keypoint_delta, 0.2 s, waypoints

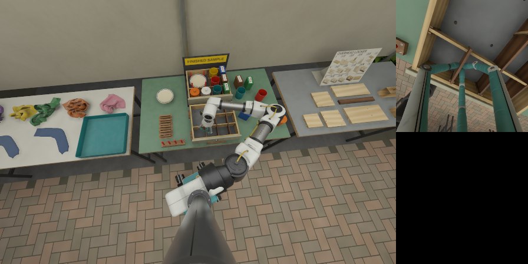R 64 1007 398, -2 100 -2, 100 2 9, 6, tips 0 -14 199, 6 3 198, -6 4 198. Base. Camera 1081, 0 93 36, 100 0 0

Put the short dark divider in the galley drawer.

R478456490494500506510499501t500496500i506503501m494503501 B500500500
